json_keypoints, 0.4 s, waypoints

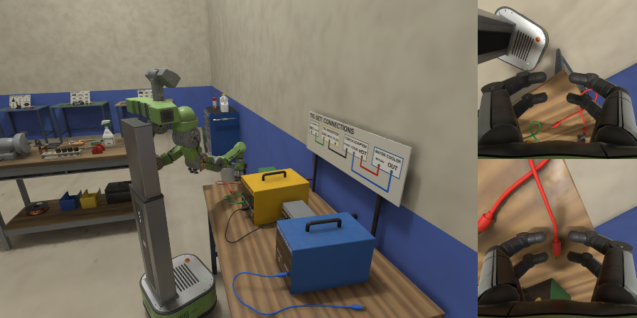R 575 -15 42, 0 0 -100, 82 57 0, 29, tips 18 -23 131, 18 23 131, -18 23 131, -18 -23 131. L 318 175 115, 0 0 -100, 88 47 0, 30, tips 18 23 131, 18 -23 130, -18 -23 131, -18 23 131. Base. Camera -517 -1442 877, 57 75 -35, 79 -61 -2
{"right": {"points": [575.0, -15.2, 162.2, 554.3, -29.3, 42.3, 594.8, -1.3, 42.1], "thumb": [18.1, -22.7, 130.7], "index": [18.4, 22.5, 130.7], "middle": [-18.4, 23.0, 130.6], "ring": [-18.4, -22.8, 130.5]}, "left": {"points": [317.7, 174.9, 234.5, 339.7, 186.4, 114.5, 295.7, 163.0, 114.6], "thumb": [18.2, 23.0, 130.7], "index": [18.4, -22.8, 130.4], "middle": [-18.4, -22.9, 130.7], "ring": [-18.4, 22.7, 130.6]}, "base": [0.0, 0.0, 0.000]}

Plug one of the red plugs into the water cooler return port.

{"right": {"points": [575.7, -19.7, 127.1, 558.1, -31.7, 7.1, 592.6, -7.8, 7.0], "thumb": [18.1, -19.2, 129.2], "index": [18.4, 17.4, 129.2], "middle": [-18.4, 17.9, 129.1], "ring": [-18.4, -17.7, 129.1]}, "left": {"points": [317.3, 174.8, 234.7, 339.4, 186.3, 114.7, 295.3, 162.9, 114.7], "thumb": [18.2, 22.5, 130.2], "index": [18.4, -22.5, 130.7], "middle": [-18.4, -23.2, 130.9], "ring": [-18.4, 23.4, 130.9]}, "base": [0.0, -0.2, 0.000]}
